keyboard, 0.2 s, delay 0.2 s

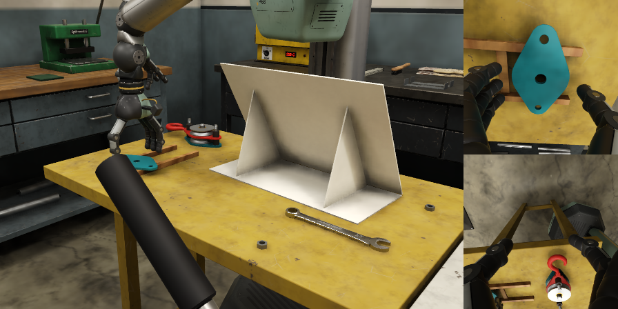R -309 261 1461, 0 100 0, 68 0 73, 72, tips 0 -46 145, 23 103 129, 0 44 147, -23 102 129. L -241 354 1081, 0 100 0, -66 0 -75, 97, tips 0 57 145, 23 -56 146, 0 -57 147, -23 -56 146. Base. Camera 1263, 0 32 95, 100 0 0

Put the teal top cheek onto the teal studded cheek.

L> d2 f7 x1 thumb 0 7 -1 index 0 -4 -1 middle 0 -2 -1 ring 0 -4 -1
